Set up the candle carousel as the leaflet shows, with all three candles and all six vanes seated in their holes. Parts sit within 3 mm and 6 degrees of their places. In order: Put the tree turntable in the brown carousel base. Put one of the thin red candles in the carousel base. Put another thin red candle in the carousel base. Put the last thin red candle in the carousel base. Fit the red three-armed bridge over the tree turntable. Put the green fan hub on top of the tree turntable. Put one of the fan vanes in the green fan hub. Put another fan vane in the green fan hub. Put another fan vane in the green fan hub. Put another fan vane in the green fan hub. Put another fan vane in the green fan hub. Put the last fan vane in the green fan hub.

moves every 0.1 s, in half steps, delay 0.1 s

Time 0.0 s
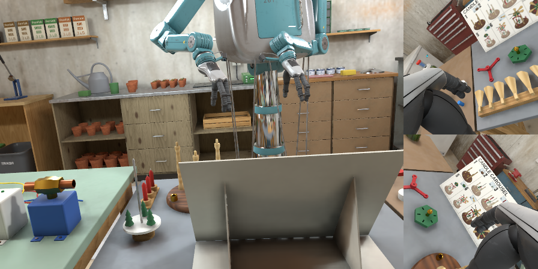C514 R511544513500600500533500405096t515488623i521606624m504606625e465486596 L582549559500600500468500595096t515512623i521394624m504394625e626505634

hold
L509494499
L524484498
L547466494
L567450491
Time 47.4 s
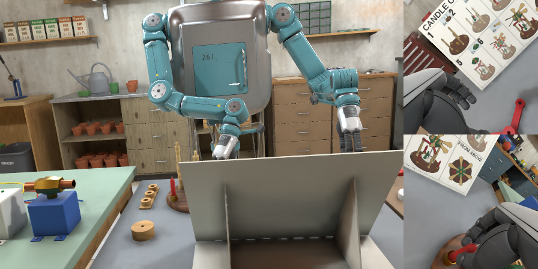C514 R510598489496600499441496419010t515534624i521560625m504557626e464538546 L595581470500600501511499599047t515484625i521422626m504422625e610542564

R501484498t500495500i500506500m500508500e495494490 L500586500
R503466499i500504500e490490486 L501578498
R501450498500498500500e487490484 L500558500
R501438498500496500500t500498500i500502501m500502500e485488484 L502538501
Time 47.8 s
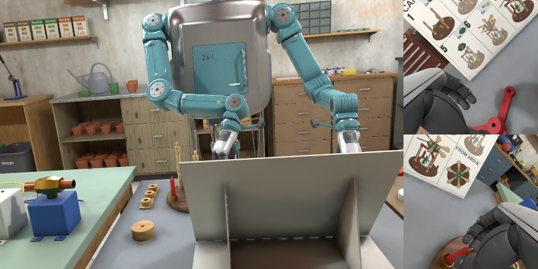C514 R511593489496600498441496419021t515529624i521565625m504565626e463537544 L595599470500600501511499599047t515484625i521422626m504422625e607545565

R500422500502490501500t500493500i500507500m500507499 L502518501
R502408501502484501500t500487500i500512500m500512499 L500506500
R500400500500480500500t500484500i500516500m500516500
R496398499501478498500t500482500i500517500m500517500e468470471
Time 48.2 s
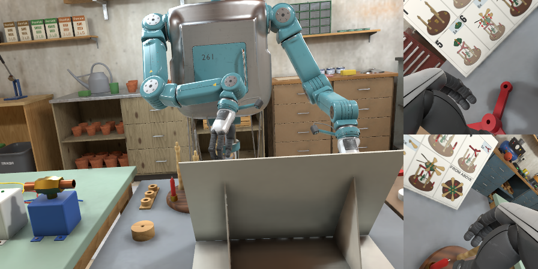C514 R511576489496600498449497414040t515520624i521574625m504575625e458534540 L595602470500600500511500599047t515484625i521422626m504422625e606545565

R479402492503474499500t500482500i500517500m500517500
R461410485502472501500t500482500i500515500m500517500
R432434477502474501500t500484499i500513500m500517500
R411462469501474498500t500488498i500509499m500512500
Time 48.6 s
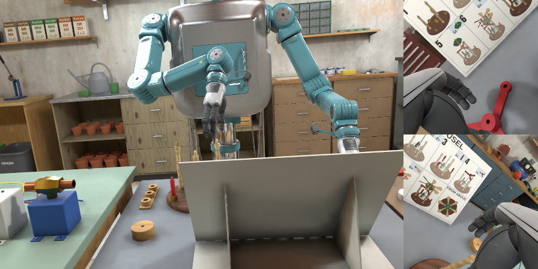C514 R505556487497600498466497406085t515497625i521596626m504597625e449527535 L595602470500600500511500599047t515484625i521422626m504422625e606545565

R400486465501476498500i500507499e394476516
R399500462501478498500e397474523
R401504463502478501500m500501500
R401506467502478501500 L500500500
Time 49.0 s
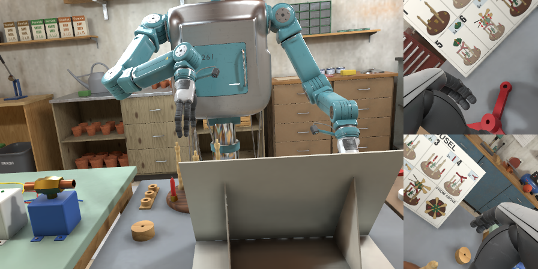C514 R484553479498600498483498401096t515488623i522605624m504606625e428522537 L595602470500600500511500599047t515484625i521422626m504422625e606545565

R396504476501480498500
R392504487501480498500
R393504500501478498500
R398504511500478500500e421458562
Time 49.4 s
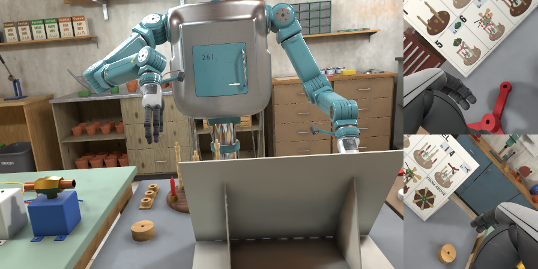C514 R462554475499600499499499400096t515488623i522606624m504606625e410517546 L595602470500600500511500599047t515484625i521422626m504422625e606545565

R400504522500478500500
R401506531501478498500
R401508536501478498500
R401508537503480499500
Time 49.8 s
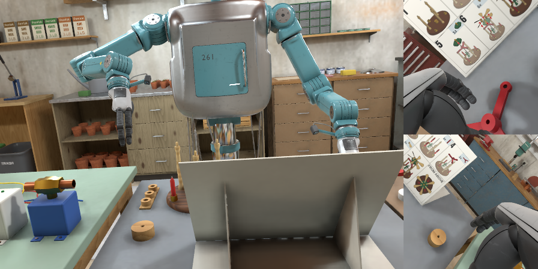C514 R443555479499600499513499401096t515488623i521606624m504606625e394508561 L595602470500600500511500599047t515484625i521422626m504422625e606545565

R404504534502480501500
R412502531500482500500
R431504525501486498500
R452504519501490498500
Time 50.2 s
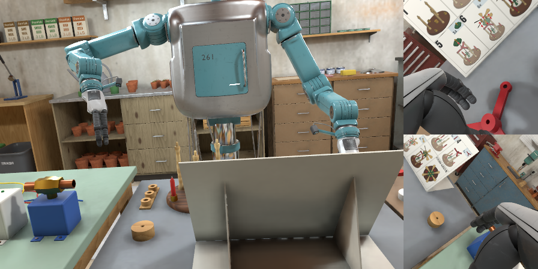C514 R421556487500600499529499404096t515488623i521606624m504606625e386497574 L595602470500600500511500599047t515484625i521422626m504422625e606545565

R476504508
hold
R500500500
hold
hold
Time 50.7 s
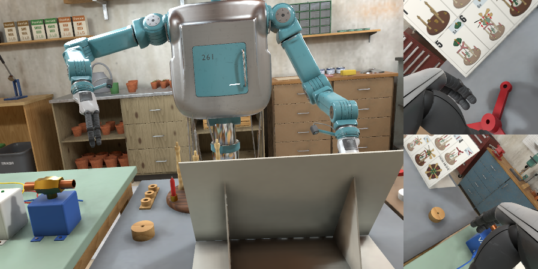C514 R417557489500600500532499405096t515488623i521606624m504606625e384494578 L595602470500600500511499599047t515484625i521422626m504422625e606545565

L497516501t500497500i500504500m500503500
L497534503i500502500m500501500
L497542503498500499500t500493499i500505499m500502499
L499538502t500499500i500502500m500501500
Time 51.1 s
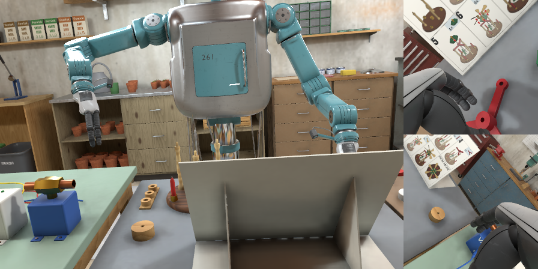C514 R417557489500600500532500405096t515488623i521606624m504606625e384494578 L595607470500600501511499599042t515482625i521425626m504424625e605546565

L502524501t500497500i500504500m500502500
L502510501t500501500i500500501
Li500499500
Lt500501500
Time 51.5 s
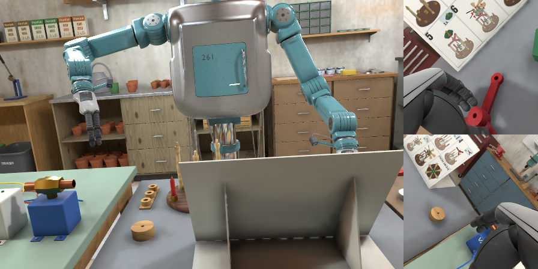C514 R417557489500600500532500405096t515488623i521606624m504606625e384494578 L595611471501600500511500599038t515479624i521427626m504426625e603546564

Lt500498500i500505499m500502500
Lt500496500i500506500m500505500
Lt500495500
Lt500496500i500505500m500505500
Lt500496500i500506500m500505500
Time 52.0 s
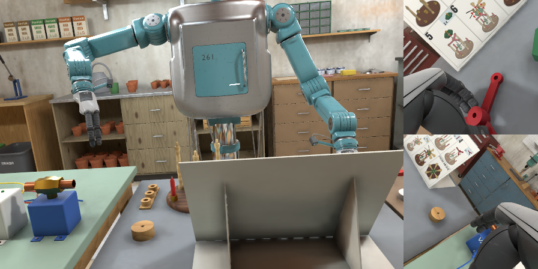C514 R417557489500600500532500405096t515488623i521606624m504606625e384494578 L595611471501600500511500599030t515477624i521432626m504430625e603546564

Lt500496500i500506500m500505500
Lt500501500i500501500m500505500
Lm500505500
Lm500505500
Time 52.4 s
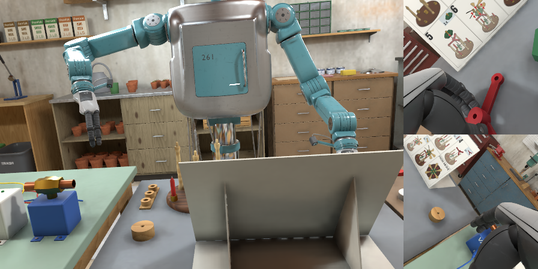C514 R417557489500600500532500405096t515488623i522606624m504606625e384494578 L595611471501600500511500599024t515475625i521436626m504436625e603546564

Lm500505500
Lt500496499i500503499m500500499
Lt500492499i500505499m500500499
Lt500493499i500504499
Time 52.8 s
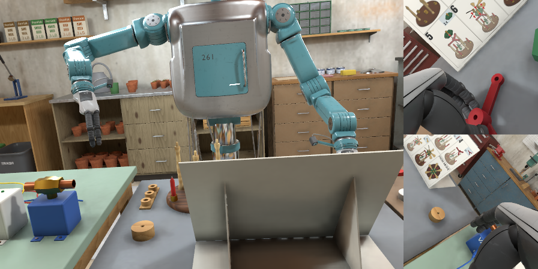C514 R417557489500600500532500405096t515488623i522606624m504606625e384494578 L595611471501600500511500599023t515476624i521436625m504440625e603546564

hold
L500498500t500493499i500505499
L500488500m500502499
L500476500t501492498i499506498m500503499
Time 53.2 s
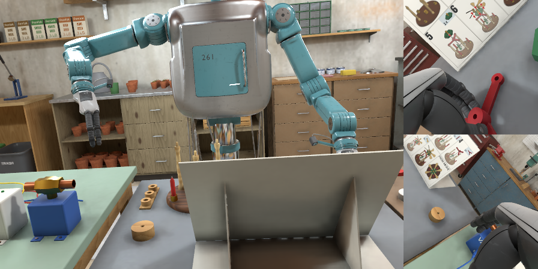C514 R417557489500600500532500405096t515488623i521606624m504606625e384494578 L595611471501600500511500599021t515474624i521437625m504439625e603546564

L502462501
L502454501
L500454500
L498464499
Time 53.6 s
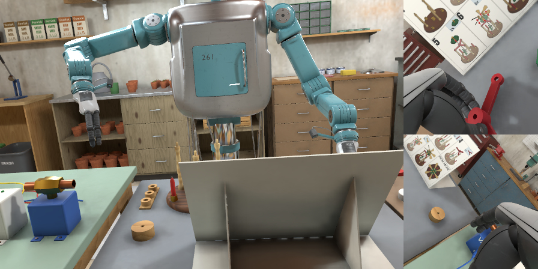C514 R417557489500600500532500405096t515488623i521606624m504606625e384494578 L595604471501600500511500599021t515474624i521437625m504439625e605546566

L500480500
hold
hold
hold
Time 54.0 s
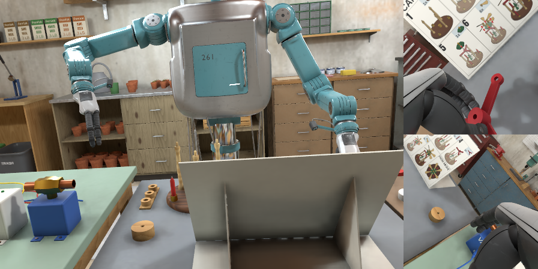C514 R417557489500600500532500405096t515488623i522606624m504606625e384494578 L595599471501600500511500599021t515474624i521437625m504439625e607545566

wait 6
L498480499500504500500
L492458499500510500500t500493499i500505499m500501500
L470438506499518502500t500494499i500504499
L445430516501524503500
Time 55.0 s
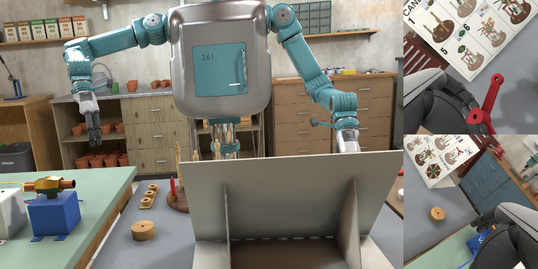C514 R417557489500600500532500405096t515488623i521606624m504606625e384494578 L595595471501600500514500599021t515474624i521437625m504439625e608545566

L421436524502526501500
L404448528500524500500i500505499m500502499
L399454530500524500500t501493499
L401454529502524501500
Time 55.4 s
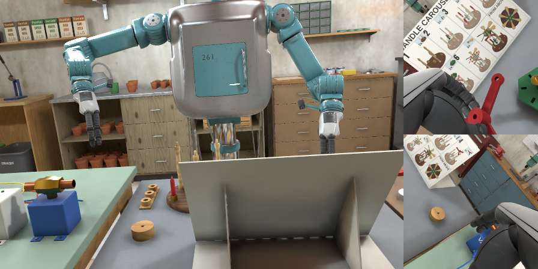C514 R417557489500600500532500405096t515488623i522606624m504606625e384494578 L582583474500600500529500596021t515474624i521437625m504439625e609544566

L402454527502524501500
L400454529501526503500
L402452527499526502500
L405452526500524500500
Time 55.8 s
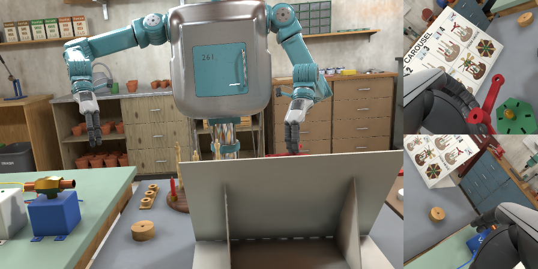C514 R417557489500600500532500405096t515488623i522606624m504606625e384494578 L558572481500600500548500588021t515474624i521437626m504439625e604545562

L407452525502524501500e453500465
L405454524501526503500t500494499
L405456526499526502500t500495499i500504499m500501500
L404456528500524500500
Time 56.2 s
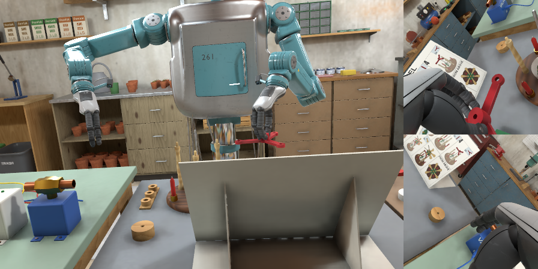C514 R417557489500600500532500405096t515488623i521606624m504606625e384493578 L538562487499600500563500578021t515474625i521437626m504439625e594545555

L401452529502524501500t501495499e463478445
L400450529502524501500e477462430
L401452529500524500500t501494499m500502499e482450423
L401456529499524502500i499505498e477444425
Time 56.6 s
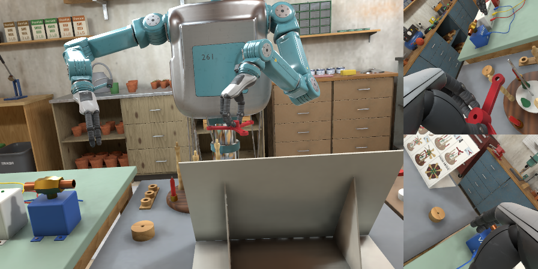C514 R417557489500600500532500405096t515488623i521606624m504606625e384494578 L517552493500600500576500565021t515474625i521437626m504439625e586541544

L401458531501526503500t501493498e467442430
L405464531501526503500e449454449
L425492523501524503500e453478476
L448524515501522503500t500494499i500505499
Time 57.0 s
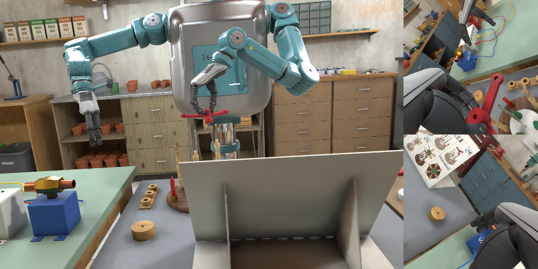C514 R417557489500600500532500405096t515488623i521606624m504606625e384494578 L497543499500600500586500550021t515474624i521437625m504439625e579530530

L474542507
L493540502500504500500t500493499
L502526501500502500500t501494499
Lt501495499i500504499m500501500
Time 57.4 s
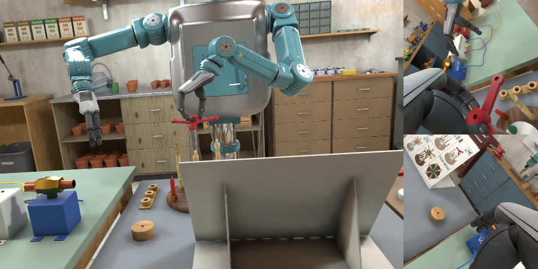C514 R417557489500600500532500405096t515488623i521606624m504606625e384494578 L489550501499600500591500541021t515474624i521437625m504439625e575531530

L500502500
hold
hold
hold
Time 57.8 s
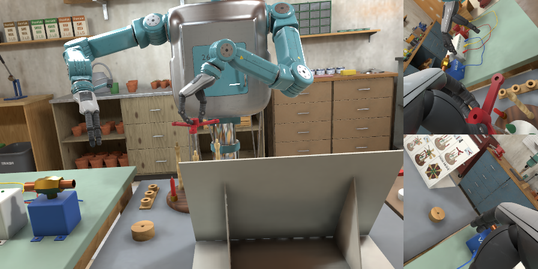C514 R417557489500600500532500405096t515488623i522606624m504606625e384494578 L490551501499600500591501541021t515474624i521437626m504439625e575531531

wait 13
L499506497498498499500
L500512496497496501500
L499518497
L500520500
L500522500
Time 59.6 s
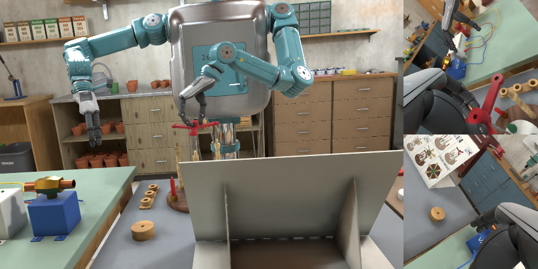C514 R417557489500600500532500405096t515488623i521606624m504606625e384494578 L489553501499600499591502542021t515474624i521437626m504439625e576532532

L500520500
L500514500
hold
hold
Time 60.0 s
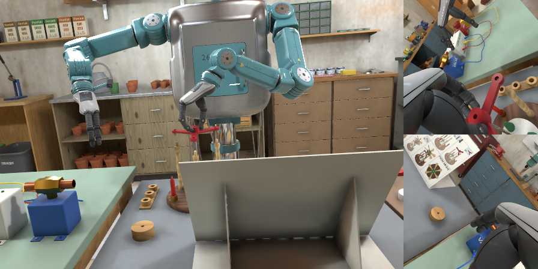C514 R417557489500600500532500405096t515488623i521606624m504606625e384494578 L489557501499600499591502542021t515474624i521437626m504439625e576533533

hold
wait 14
L500512500
L501526498498500499500
L503534499
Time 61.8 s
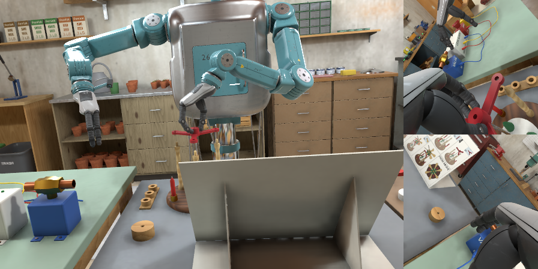C514 R417557489500600500532500405096t515488623i521606624m504606625e384494578 L489559501499600499591502542021t515474624i521437626m504439625e576534534

L503530499
L500526500501500498500
L499522502
L499522502
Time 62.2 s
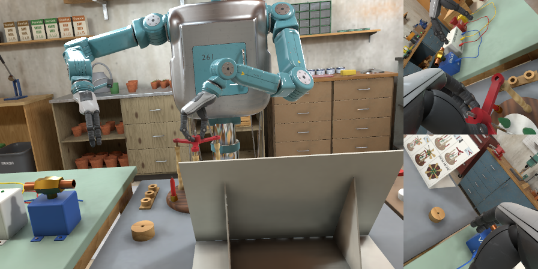C514 R417557489500600500532500405096t515488623i521606624m504606625e384494578 L490565501500600499591501542021t515474624i521437626m504439625e577535536

L500524500
L500514500
hold
hold
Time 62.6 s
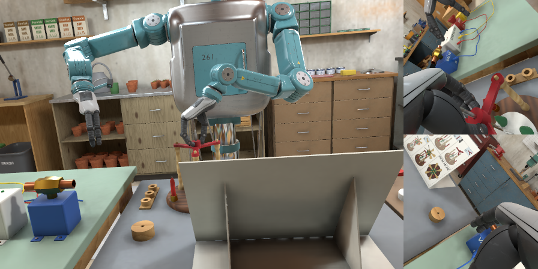C514 R417557489500600500532500405096t515488623i521606624m504606625e384494578 L490569501500600499591501542021t515474624i521437625m504439625e577536537

L500502500
hold
hold
hold
hold
Lt500494499m501502499
Li499505499
hold
Lt500495499i500504499
Lt500494499
Li500505498
Lt500493498
Lt500494499
Lt500495499i500504499
hold
hold
Lt501495499
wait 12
L500500500t501497500i500502500m500501500
L500498500t500499500i500501500m500501500
Lt500501500i500499500m500499500
Lt500502500i500498500m500498500
Lt500502500i500498500m500497500
L500496500t500503500i500497500m500497500
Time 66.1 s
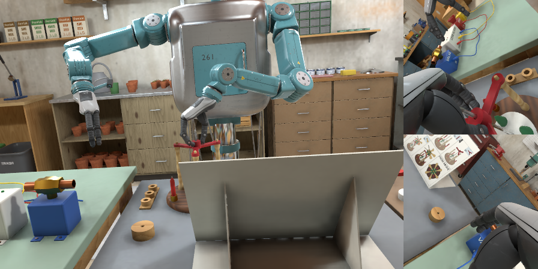C514 R417557489500600500532500405096t515488623i521606624m504606625e384494578 L490569501500600499591501542024t515476625i522436626m505438625e577536537

L500482500t500507500i500491500m500489500
L498466499i500490500m500488500
L498450499t500503500
L498440499
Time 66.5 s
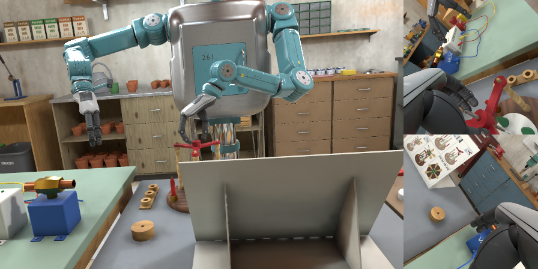C514 R417557489500600500532500405096t515488623i521606624m504606625e384494578 L489565501500600499591501542039t515482625i522428626m505428625e577536536

L499432502500502500500
L509436499500504500500t500501500i499498500m499498500
L538472489500510500500t500506500i499493500m499493500
L571514475500514500500t500512500i500488500m500488500
